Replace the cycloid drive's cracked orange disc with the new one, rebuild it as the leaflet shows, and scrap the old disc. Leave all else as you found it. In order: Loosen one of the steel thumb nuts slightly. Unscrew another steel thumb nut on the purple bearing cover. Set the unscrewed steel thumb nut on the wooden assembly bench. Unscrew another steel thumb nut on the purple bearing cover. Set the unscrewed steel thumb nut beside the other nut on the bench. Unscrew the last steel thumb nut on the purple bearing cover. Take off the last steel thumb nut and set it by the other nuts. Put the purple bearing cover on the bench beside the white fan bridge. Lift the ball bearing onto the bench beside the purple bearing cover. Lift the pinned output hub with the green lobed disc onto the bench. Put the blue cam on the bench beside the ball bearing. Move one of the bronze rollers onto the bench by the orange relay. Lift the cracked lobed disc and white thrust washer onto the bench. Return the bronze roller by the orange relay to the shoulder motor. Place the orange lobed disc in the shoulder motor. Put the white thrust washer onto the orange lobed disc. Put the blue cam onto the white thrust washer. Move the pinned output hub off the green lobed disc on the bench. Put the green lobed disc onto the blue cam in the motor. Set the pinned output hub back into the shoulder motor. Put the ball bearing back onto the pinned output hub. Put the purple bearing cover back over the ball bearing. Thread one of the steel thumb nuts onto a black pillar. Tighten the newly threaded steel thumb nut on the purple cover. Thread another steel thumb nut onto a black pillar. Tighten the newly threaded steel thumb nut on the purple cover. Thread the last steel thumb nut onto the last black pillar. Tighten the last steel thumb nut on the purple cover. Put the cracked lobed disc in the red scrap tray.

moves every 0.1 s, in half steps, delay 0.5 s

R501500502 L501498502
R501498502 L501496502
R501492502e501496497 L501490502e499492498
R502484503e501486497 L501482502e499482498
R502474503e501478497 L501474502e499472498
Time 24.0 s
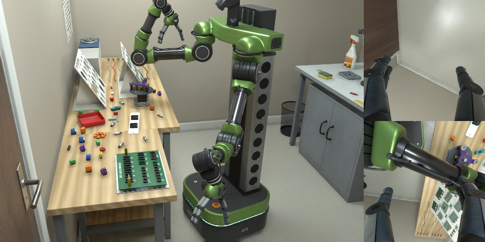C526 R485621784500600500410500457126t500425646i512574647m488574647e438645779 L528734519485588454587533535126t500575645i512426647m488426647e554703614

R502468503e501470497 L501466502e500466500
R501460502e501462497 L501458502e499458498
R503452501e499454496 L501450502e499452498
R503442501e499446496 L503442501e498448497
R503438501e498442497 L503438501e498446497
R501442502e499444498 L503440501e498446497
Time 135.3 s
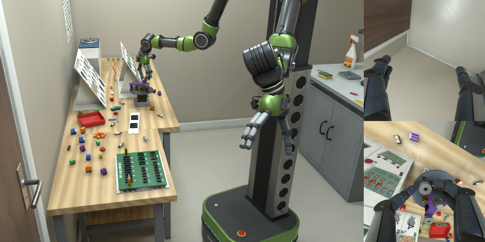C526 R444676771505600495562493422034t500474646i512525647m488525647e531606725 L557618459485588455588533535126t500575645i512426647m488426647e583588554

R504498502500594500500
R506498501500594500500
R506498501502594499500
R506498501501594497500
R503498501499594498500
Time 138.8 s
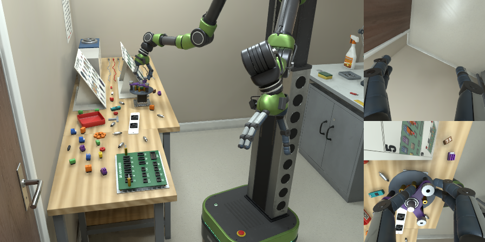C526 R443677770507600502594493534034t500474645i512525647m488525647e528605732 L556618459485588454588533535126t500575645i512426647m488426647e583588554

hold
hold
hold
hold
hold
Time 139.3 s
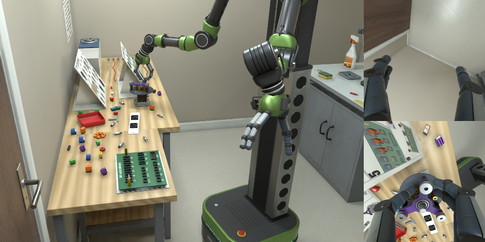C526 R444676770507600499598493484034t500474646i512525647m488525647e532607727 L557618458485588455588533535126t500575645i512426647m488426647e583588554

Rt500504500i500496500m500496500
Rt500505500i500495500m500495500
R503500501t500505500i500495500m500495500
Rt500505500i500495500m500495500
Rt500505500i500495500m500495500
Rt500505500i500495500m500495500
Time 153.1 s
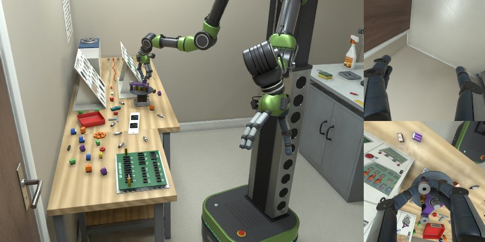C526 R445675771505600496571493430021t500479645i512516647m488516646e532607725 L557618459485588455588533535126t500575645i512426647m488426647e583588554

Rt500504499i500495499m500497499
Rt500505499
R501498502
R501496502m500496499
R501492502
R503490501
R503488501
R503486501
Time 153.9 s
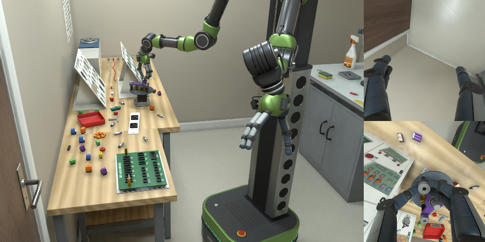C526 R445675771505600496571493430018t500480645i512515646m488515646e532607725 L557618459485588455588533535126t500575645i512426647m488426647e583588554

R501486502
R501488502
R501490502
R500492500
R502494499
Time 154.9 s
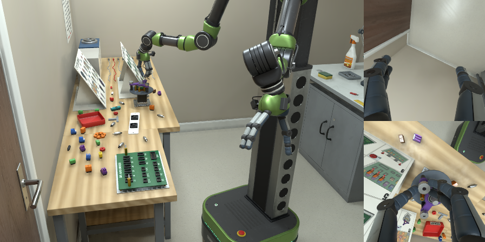C526 R445671771505600496571493430018t500480645i512515647m488515646e532607725 L557618459485588455588533535126t500575645i512426647m488426647e583588554

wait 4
R506496501
R510492500
R518488497
R525484495
R534484493
R540486492500502500500
R551496489498504501500
R560504485498506501500
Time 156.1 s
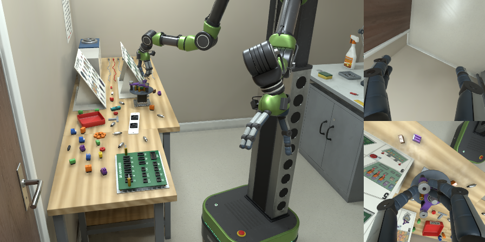C526 R445671771505600496571493430018t500480645i512515647m488515646e533607725 L557618459485588455588533535126t500575645i512426647m488426647e583588554

R570510481500506500500
R574512480500508500500
R572516482499508498500
R566522483499508498500
R556532486i500494498m500498499
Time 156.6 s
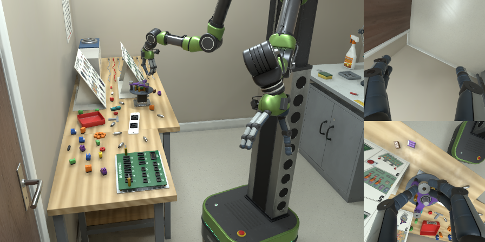C526 R452668769505600496571493430018t500480645i512515647m488515646e540610722 L557618459485588455588533535126t500575645i512426647m488426647e583588554

R544542489500504500500
R530556494
R518566497500502500500
R509570499
R503570501
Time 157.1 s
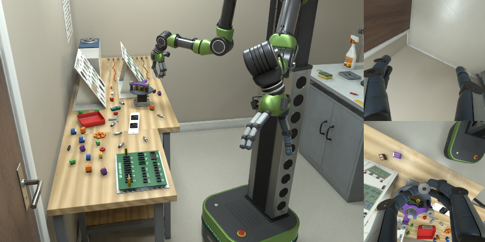C526 R468671764504600495567493426018t500480645i512515647m488515646e554612715 L557618459485588455588533535126t500575645i512426647m488426647e583588554

R501566502t500506498m500497500
R502562503i500493497m500496499
R504558502t500508497i500492497m500495499
R504552502
R502546503
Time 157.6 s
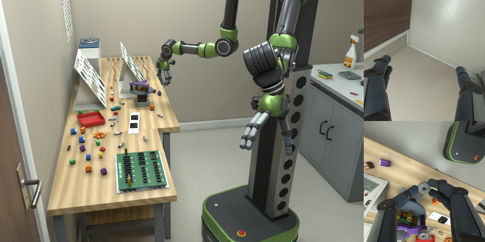C526 R474684762505600495565493424018t500480645i512515647m488515646e558612713 L557618458485588455588533535126t500575645i512426647m488426647e583588554

R502540503
R501534502
R501528502
R499522503
R499518503
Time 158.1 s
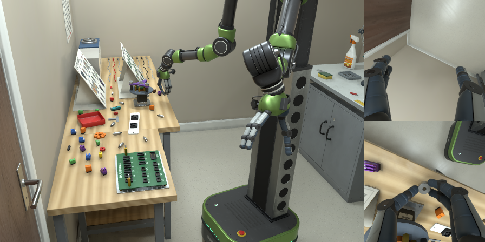C526 R474698762505600495565493424017t500481645i512515646m488515646e555612714 L557618459485588455588533535126t500575645i512426647m488426647e583588554

R501514502
R501510502
R501506502
hold
hold
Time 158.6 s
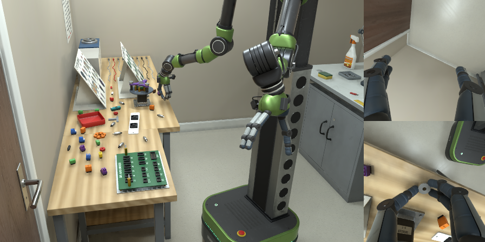C526 R474705763505600495565493424017t500481645i512515646m488515646e552612716 L557618459485588455588533535126t500575645i512426647m488426647e583588554

hold
hold
hold
hold
hold
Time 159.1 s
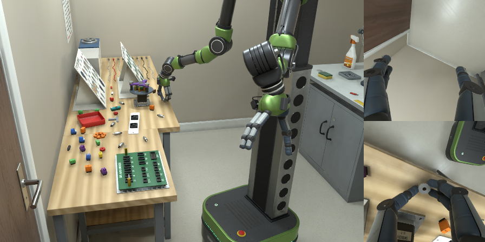C526 R474708763505600495565493424017t500481645i512515646m488515646e551612717 L557618459485588455588533535126t500575645i512426647m488426647e583588554

hold
R501500502
R501502502
R501504502
R501504502
R501504502
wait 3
R503500501t500505498i500494498
Rt500502500i500498500m500499500
Rt500499500i500501500m500501500
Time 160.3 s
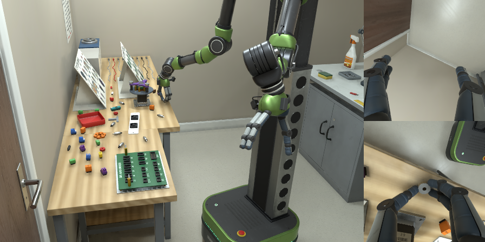C526 R474709763505600495565493424017t500481645i512515646m488515646e551612717 L557618459485588455588533535126t500575645i512426647m488426647e583588554

Rt500498500i500502500m500502500
Rt500497500i500503500m500504500
Rt500496500i500504500m500505500
Rt500495500i500508500m500508500
Rt500498500
Rt500499500
hold
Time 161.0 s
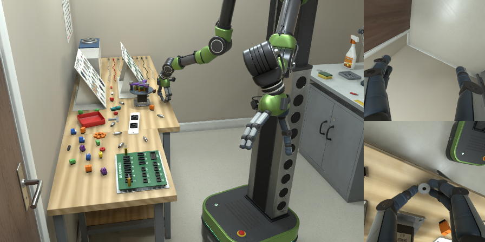C526 R474709763505600495565493424020t500479645i512516647m488516647e551612717 L557618459485588455588533535126t500575645i512426647m488426647e583588554

hold
hold
hold
hold
hold
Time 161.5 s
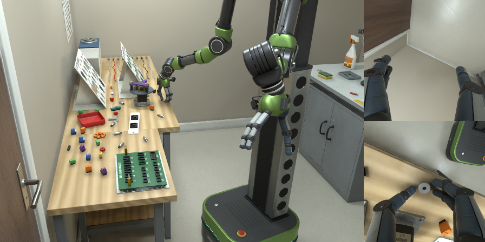C526 R474709763505600495565493424033t500474645i512525647m488524647e551612717 L557618459485588455588533535126t500575645i512426647m488426647e583588554

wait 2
R501494502
R502488503
R502478503
R502470503
R501458502500502500500
R500448500500506500500
R497434499500512500500
R496424498500518500500
R496414498500524500500
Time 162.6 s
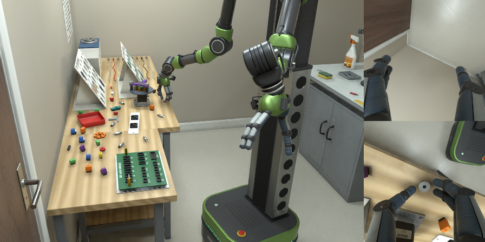C526 R474706763505600495565493424034t500474645i512525647m488525647e552612716 L557618459485588455588533535126t500575645i512426647m488426647e583588554

R496408498500526500500
R494406499499528498500
R492408498499528498500
R486416500499528498500
R480428499500528500500
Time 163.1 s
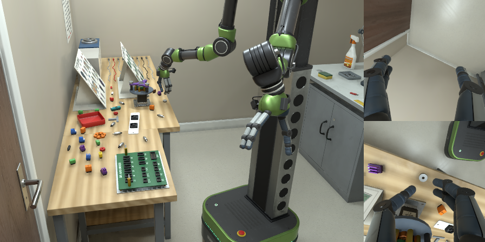C526 R474693762504600495559494419034t500474645i512525647m488525647e556612714 L557618459485588455588533535126t500575645i512426647m488426647e583588554

R473442499500530500500
R466456497500534500500
R461470496497538499500
R455482495499538498500
R454488493499538498500
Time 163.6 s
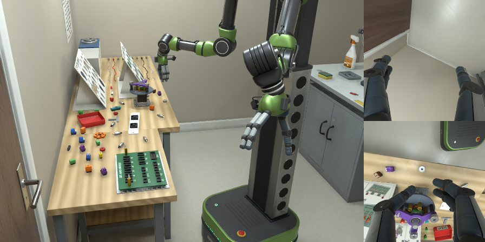C526 R472672762503600494540494409034t500474645i512525647m488525647e556612714 L557618458485588455588533535126t500575645i512426647m488426647e583588554

R453490491500538500500
R451490493500540500500
R452490494500540500500
R452492494500538500500
R452494494500538500500
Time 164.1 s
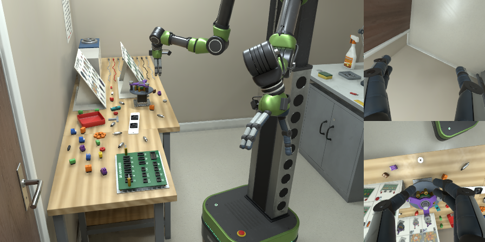C526 R463664760501600493514493401034t500474645i512525647m488525647e547611717 L557618459485588455588533535126t500575645i512426647m488426647e583588554

R451494493500538500500
R451492493500538500500
R453492491500538500500
R453492491498538501500
R453492491498540501500
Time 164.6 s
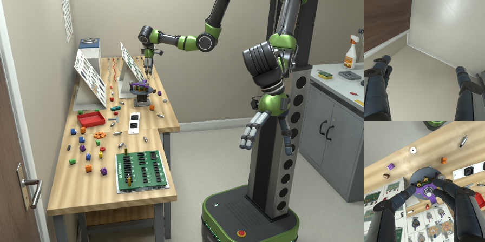C526 R452663759499600494483494402034t500474645i512525647m488525647e534608720 L557618459485588455588533535126t500575645i512426647m488426647e583588554

R453492491500538500500
R455492492500536500500
R458492492500534500500
R461492493498530501500
R467494494500526500500
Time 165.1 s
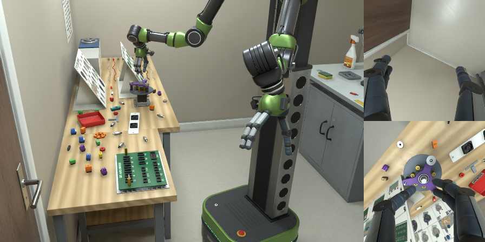C526 R440661757497600494455493411034t500474645i512525647m488525647e520602723 L557618459485588455588533535126t500575645i512426647m488426647e583588554

R473494497500522500500
R481496496500518500500
R487496499498512501500
R493498500498508501500
R496496501
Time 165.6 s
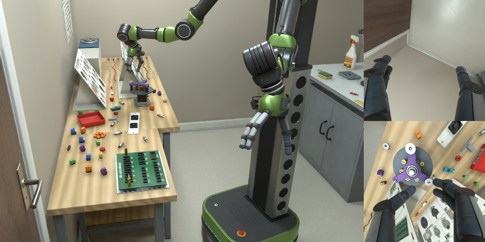C526 R430660755495600495433493426034t500474645i512525647m488525647e506594725 L557618459485588455588533535126t500575645i512426647m488426647e583588554

R500498500500502500500
hold
hold
hold
R501502502 L501504502
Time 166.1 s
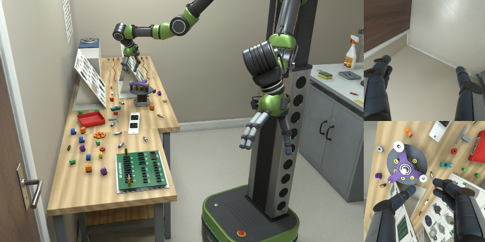C526 R426659754495600495425493434034t500474645i512525647m488525647e500588726 L557618459485588455588533535126t500575645i512426647m488426647e583588554

R501516502e496514501 L501516502e499516498
R504534502e496532501 L501534502e499534498
R504548502e496546501 L503548501e499548498
R503548501e496548501 L503548501e499548498
R501540502e496542501 L503540501e498542497
R503522501e497526499 Le498526497
R503508501
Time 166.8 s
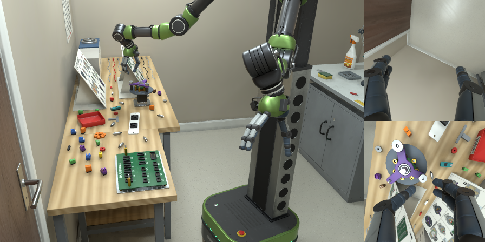C526 R426661754495600496424493435034t500474645i512525647m488525647e499588726 L557620459485588455588533535126t500575645i512426647m488426647e583588554

hold
hold
hold
hold
L501500502
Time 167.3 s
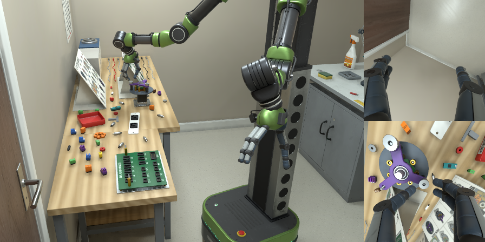C526 R426670754495600496425493435034t500474645i512525647m488525647e499599726 L556629459485588454588533535126t500575645i512426647m488426647e583598554

hold
hold
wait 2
R502502503500506500500
R502504503500514500500
R502506503500526500500
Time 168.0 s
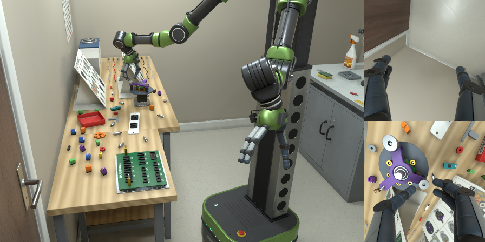C526 R426670754495600496425493435034t500474645i512525647m488525647e499599726 L557629459485588455588533535126t500575645i512426647m488426647e583598554

R503506501500536500500
R503506501500550500500
R504506499500560500500
R504506499500568500500
R506506498498572501500
R503504498498574501500
R503504498498576501500
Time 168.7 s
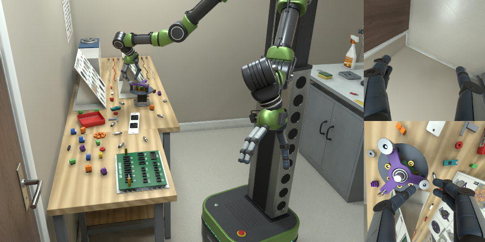C526 R426671754494600497416493446034t500474645i512525647m488525647e497597727 L557629459485588455588533535126t500575645i512426647m488426647e583598554

R502504499500576500500
R503504498499576498500
R504506499499576498500
R503504501498576501500
R503506498498574501500
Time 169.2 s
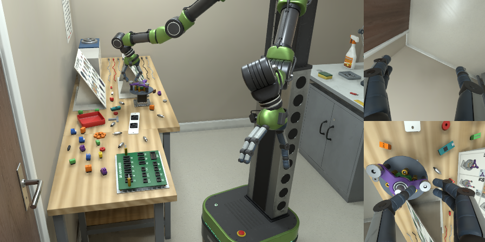C526 R426673754493600500400493494034t500474645i512525647m488525647e493592731 L557629459485588455588533535126t500575645i512426647m488426647e583599554

R503506498498574501500
R502504499500576500500
R502504499500576500500
R500500500500576500500
R502500499498576501500
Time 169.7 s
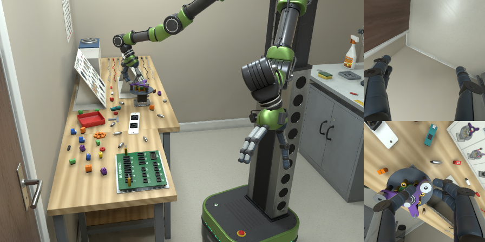C526 R426675754494600504414493551034t500474645i512525647m488525647e492589735 L557629459485588455588533535126t500575645i512426647m488426647e583599554

R502498499499576503500
R502500499499574503500
R501498502500574500500
R501498502500574500500
R500498500500576500500
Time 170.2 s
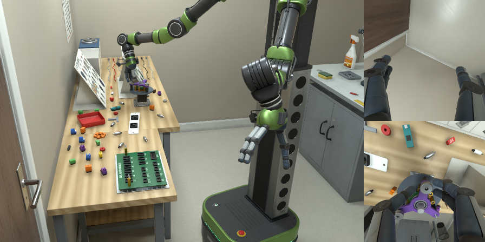C526 R426676753498600507457493590034t500474645i512525647m488525647e497594736 L557629459485588455588533535126t500575645i512426647m488426647e583598554

R500500500500576500500
R500498500501576502500
R500498500501576502500
R500498500499574503500
R499500503498574501500
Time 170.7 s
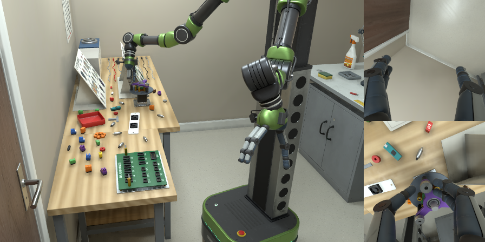C526 R426676753501600507514493599034t500474645i512525647m488525647e506602734 L557629459485588455588533535126t500575645i512426647m488426647e583598554

R499500503500574500500
R499498503501576502500
R501498502501574502500
R501498502501570502500
R501500502500560500500
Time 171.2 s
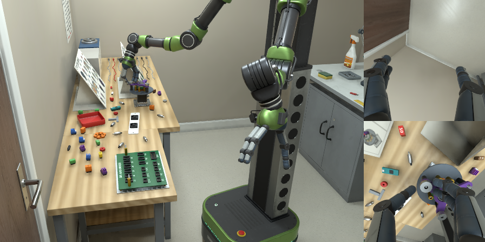C526 R425676753505600505567493574034t500474645i512525647m488525647e514608731 L557629459485588455588533535126t500575645i512426647m488426647e583598554

R499500503500548500500
R499500503500536500500
R501500502501524502500
R501500502501514502500
hold
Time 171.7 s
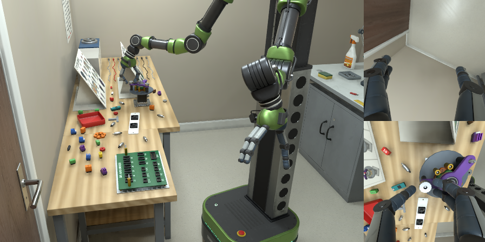C526 R425676753507600502597493525034t500474645i512525647m488525647e519612727 L557629459485588455588533535126t500575645i512426647m488426647e583598554

hold
hold
hold
hold
R503498501
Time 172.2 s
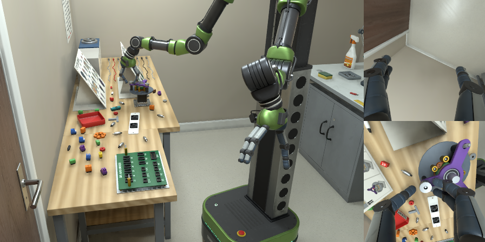C526 R425676754507600500600493498034t500474645i512525647m488525647e520613726 L557629459485588455588533535126t500575645i512426647m488426647e583598554

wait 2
Rt500502500i500496500m500497500
Rt500504501i500495500m500495500
Ri500495500m500495500
Rt500504500i500495500m500495500
Rt500506500i500495500m500495500
Rt500506500i500499500m500495500
Rt500505500m500495500
Rt500500499m500495500
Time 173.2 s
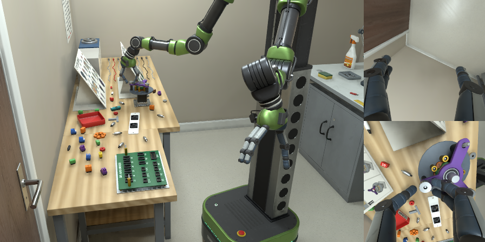C526 R425676754506600500600494498028t500477646i512522647m488522647e521613725 L557629459485588455588533535126t500575645i512426647m488426647e583598554

Rt500505498i500495498m500497499
Rt500513495i500488496m500492496
Rt500517493i500486495m500489495
hold
R501498502t500515494
hold
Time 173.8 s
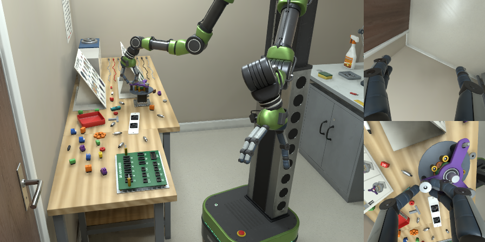C526 R425676754506600500600494498019t500482646i512520647m488515647e521613725 L557629459485588455588533535126t500575645i512426647m488426647e583598554

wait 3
R502496503
hold
hold
R504498502500492500500t500515494i500486495m500489496
R503498501500484500500t500517493i500484494m500488495
R503498501500472500500t500519491i500482493m500486494
R503498501500462500500t500520491m500486494
R503498501500454500500
R503498501500448500500
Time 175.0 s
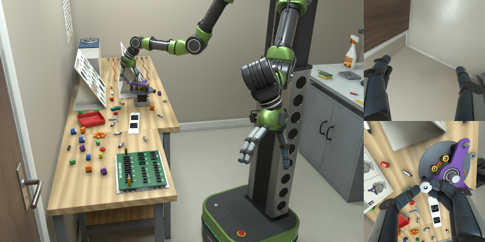C526 R425676754506600500600494498016t500484645i512519647m488514646e521613726 L557629459485588455588533535126t500575645i512426647m488426647e583598554

R503498501500446500500
R503498501500444500500
R503496501499444498500
R503496501499444498500
R503496501498444501500
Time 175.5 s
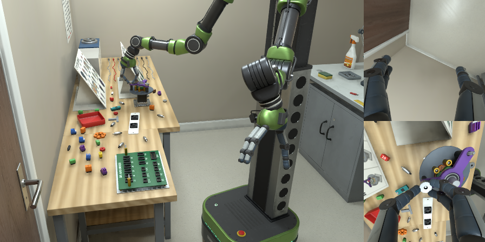C526 R425676753507600502598493519015t500484645i512519646m488514646e520612727 L557629459485588455588533535126t500575645i512426647m488426647e583598554

R503496501498444501500
R503496501498444501500
R503498501500444500500
R503496501500444500500
R502496499500446500500
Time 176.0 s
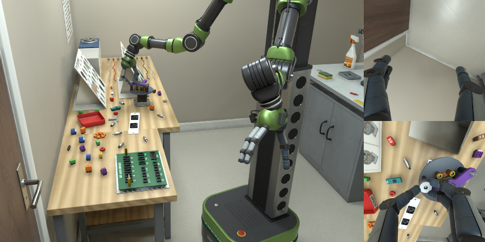C526 R425676753506600505581492558015t500484645i512519646m488513646e516610729 L557629459485588455588533535126t500575645i512426647m488426647e583598554

R502496499499446498500
R502496499499444498500
R500496500500444500500
R502496499500444500500
R502496499500444500500
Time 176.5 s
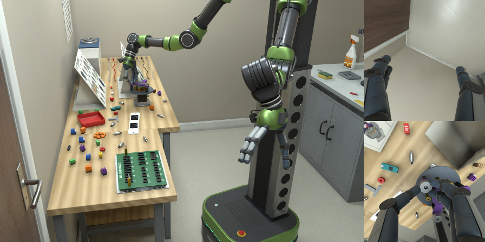C526 R426676753503600506550493586015t500485645i512519646m488513646e512607732 L557629459485588455588533535126t500575645i512426647m488426647e583598554

R500496500500444500500
R500496500500444500500
R500496500500444500500
R502496499500444500500
R502498499499444498500
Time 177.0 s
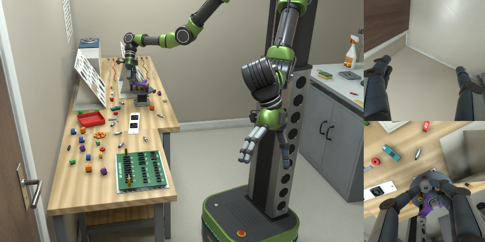C526 R426676753501600507510493599014t500485645i512519646m488514646e506602734 L557629459485588454588533535126t500575645i512426647m488426647e583598554

R502498499499446498500
R502498499500444500500t500518492i500481493m500486494
R502498499500444500500
R502498499500444500500
R502498499500444500500
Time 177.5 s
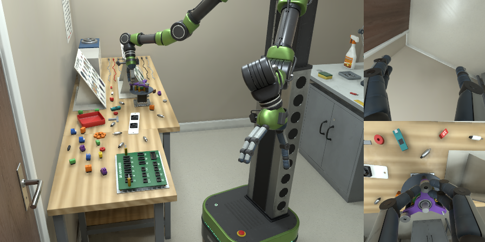C526 R426676754497600507468493594014t500485644i512519646m488514646e500597736 L557629459485588454588533535126t500575645i512426647m488426647e583598554

R501498497500444500500
R501498497500444500500
R501498497500444500500
R501498497500444500500
R501498497500444500500
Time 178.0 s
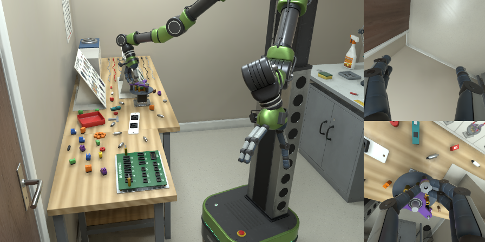C526 R427676754495600505432493573014t500485645i512519646m488513646e494591736 L557629459485588454588533535126t500575645i512426647m488426647e583598554

R502498496502444499500
R502498496502444499500
R502498496500444500500
R502498496500444500500
R502498496500444500500
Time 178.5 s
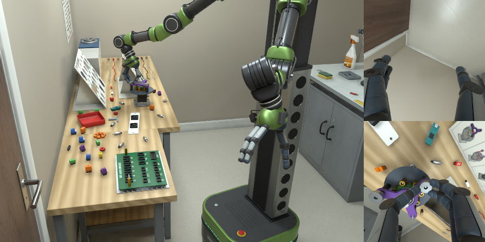C526 R427676755493600502408493538014t500485645i512518646m488513646e491588735 L557629459485588454588533535126t500575645i512426647m488426647e583598554

R502498496500444500500
R502498496500444500500
R502498496500444500500
R503498493500444500500
R503498493500444500500
